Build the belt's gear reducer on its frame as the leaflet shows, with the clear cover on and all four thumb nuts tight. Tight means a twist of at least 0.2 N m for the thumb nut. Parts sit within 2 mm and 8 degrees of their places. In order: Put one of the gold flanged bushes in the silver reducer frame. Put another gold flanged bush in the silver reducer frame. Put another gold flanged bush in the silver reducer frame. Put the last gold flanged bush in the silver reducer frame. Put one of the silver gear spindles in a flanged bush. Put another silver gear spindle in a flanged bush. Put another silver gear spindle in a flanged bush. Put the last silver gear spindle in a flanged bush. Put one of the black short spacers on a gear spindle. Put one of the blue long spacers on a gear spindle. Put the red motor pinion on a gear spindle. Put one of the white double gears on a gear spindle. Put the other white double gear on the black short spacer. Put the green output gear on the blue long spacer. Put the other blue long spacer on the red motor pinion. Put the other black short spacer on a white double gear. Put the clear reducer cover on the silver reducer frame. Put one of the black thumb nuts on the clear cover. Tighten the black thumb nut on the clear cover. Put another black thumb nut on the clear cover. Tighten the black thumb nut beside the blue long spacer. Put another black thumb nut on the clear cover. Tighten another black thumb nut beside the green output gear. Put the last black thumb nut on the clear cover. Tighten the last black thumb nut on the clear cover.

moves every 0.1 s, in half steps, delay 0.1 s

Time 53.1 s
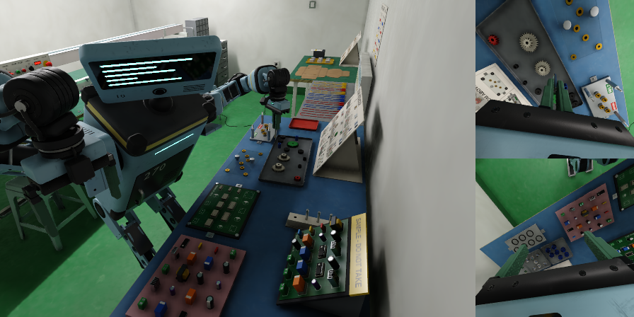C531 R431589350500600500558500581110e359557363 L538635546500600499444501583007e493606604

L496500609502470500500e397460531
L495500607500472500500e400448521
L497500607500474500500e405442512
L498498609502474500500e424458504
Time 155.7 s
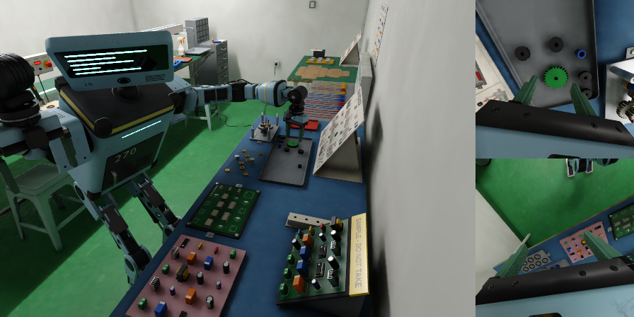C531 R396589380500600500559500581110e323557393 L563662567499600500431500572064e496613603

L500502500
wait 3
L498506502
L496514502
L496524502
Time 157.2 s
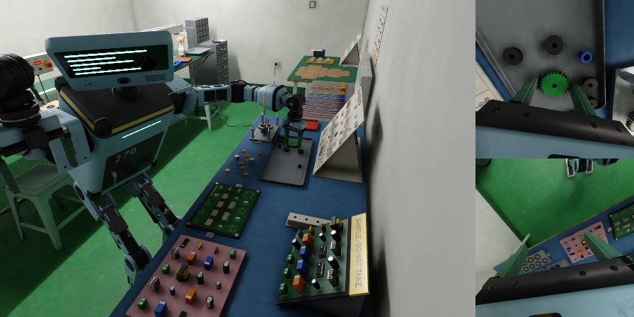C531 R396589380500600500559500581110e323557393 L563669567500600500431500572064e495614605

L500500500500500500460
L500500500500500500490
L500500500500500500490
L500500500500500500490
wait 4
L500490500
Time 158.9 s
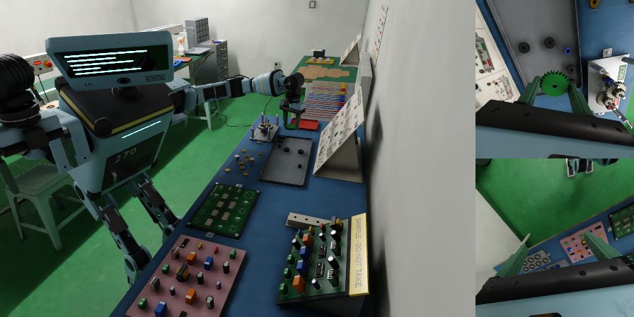C531 R396589380500600500559500581110e323557393 L557646572501600500422500563054e492608610

L444496542500466502500
L444502542500466502500
L446502542500464500500
L446500542500464500500
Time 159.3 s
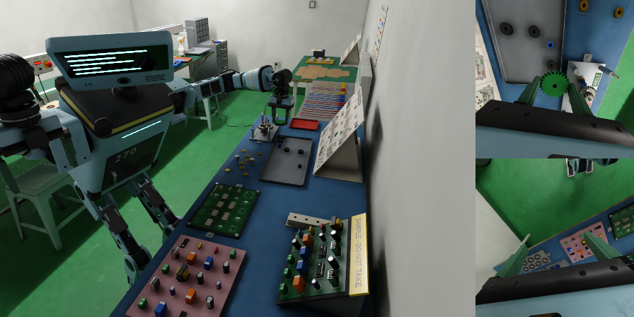C531 R396589380500600500559500581110e323557393 L545645581501600500408500540054e480604621

L444500542498466500500e442482542
L448502540498468502500
L455504535500470502500
L469510525500480502500
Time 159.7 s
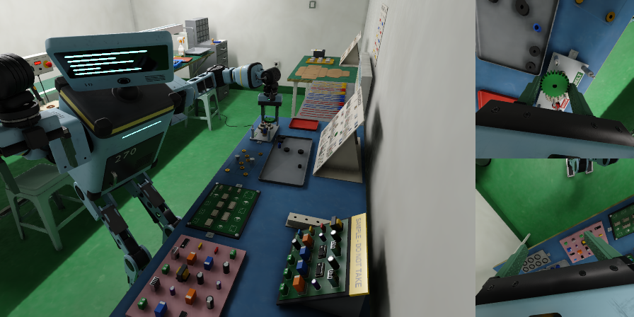C531 R396589380500600500559500581110e323557393 L533646589500600500401500516054e468600629

L480516516500488500500
L489516509
L496512502
hold
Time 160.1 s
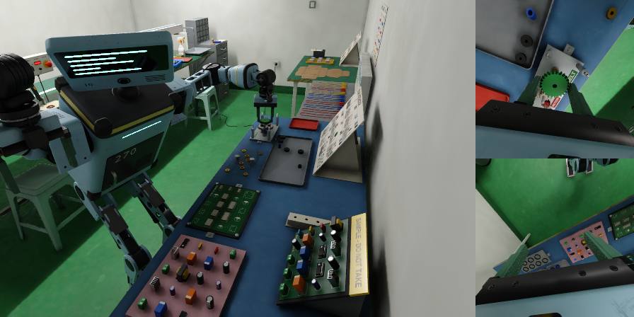C531 R396589380500600500559500581110e323557393 L530649591500600500401500511054e464598631

hold
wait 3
L500502500500502500500
L500508502500504500500
L500510502500504500500
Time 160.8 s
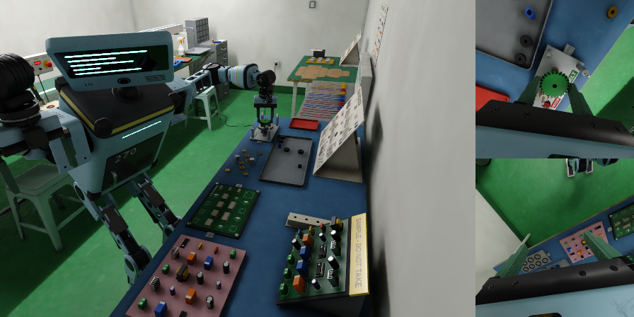C531 R396589380500600500559500581110e323557393 L530650592500600500401500512054e464598631

L500510500500504500500
L500512500
L500512500
L500512500
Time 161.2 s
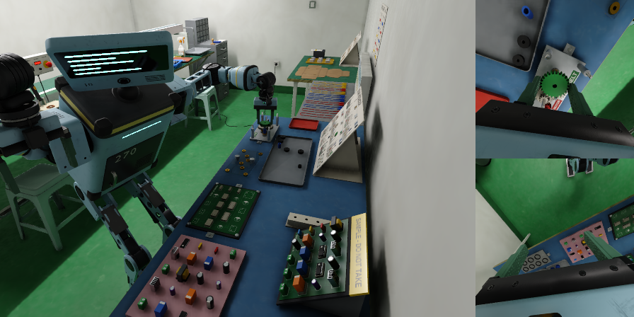C531 R396589380500600500559500581110e323557393 L530652592500600500401500514054e464598631

L500512500
L500510500
L500510500
L500512500
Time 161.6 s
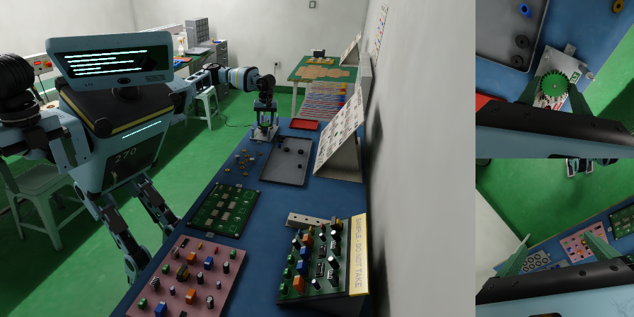C531 R396589380500600500559500581110e323557393 L530655592500600500401500514054e464598631

L500512500
L500510500
L500508500
L500506500
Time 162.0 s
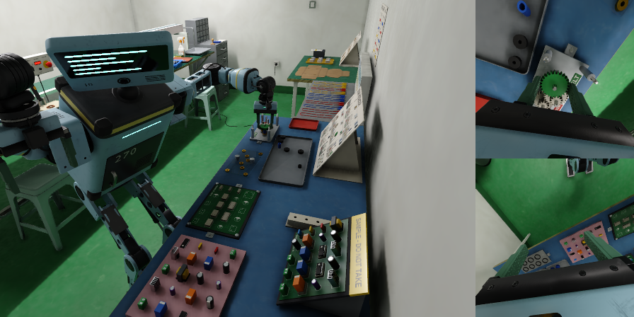C531 R396589380500600500559500581110e323557393 L530657592500600500401500514054e464598631

hold
hold
hold
L500500500500500500514
L500500500500500500508
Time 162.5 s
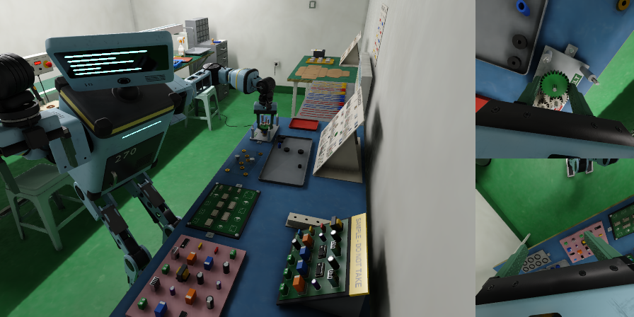C531 R396589380500600500559500581110e323557393 L530658592500600500401500514055e464598631

hold
hold
L500496500
L500486500
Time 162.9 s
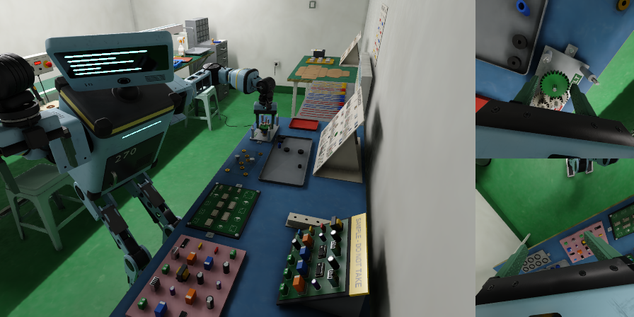C531 R396589380500600500559500581110e323557393 L530657592500600500401500514062e464598631

L502468498
L503446494
L507446487500508500500
L512464479500522500500
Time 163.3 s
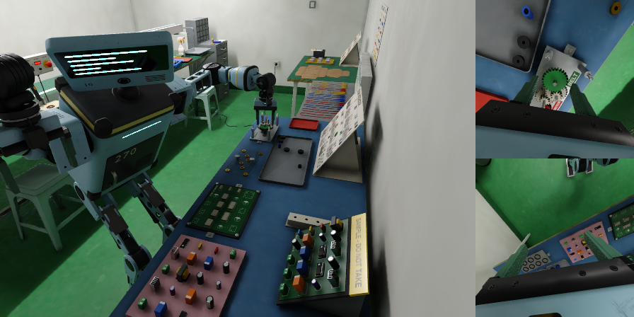C531 R396589380500600500559500581110e323557393 L531649591500600500401500515062e465598630

L515484470500532500500
L518496466500536500500
L518500464500536500490
L518500464500536500500
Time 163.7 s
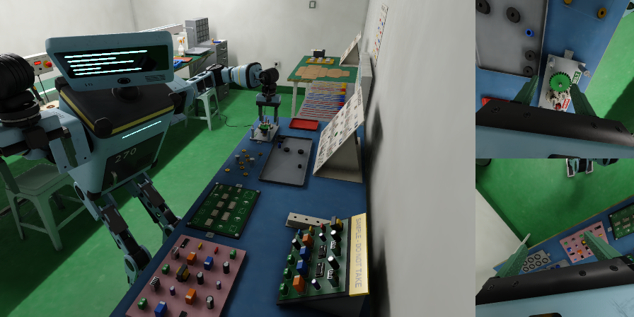C531 R396589380500600500559500581110e323557393 L534646585500600500406500535062e470600628

L518500466500536500482
L518500466500534500500
L518500464500534500486
L518500464500536500500
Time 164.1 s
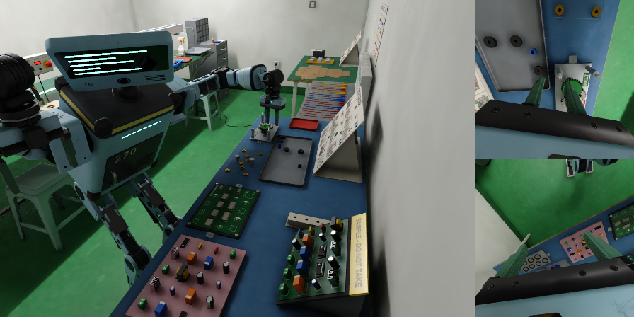C531 R396589380500600500559500581110e323557393 L539646577500600500421500561032e479603622

L518500466500534500500
L518500464500534500500
L518502464500536500500
L518508466500536500500
